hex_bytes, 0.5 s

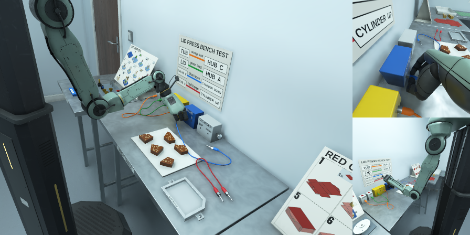R 88 606 1085, 37 88 30, 45 12 -89, 0, tips 20 42 128, 25 68 132, 8 54 76, -14 52 67. Base. Camera 641, 4 49 87, 100 -8 0

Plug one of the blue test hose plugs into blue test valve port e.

809807768800800800E6280A78E80F7EF87D7F88007F384E8007E6841800800800
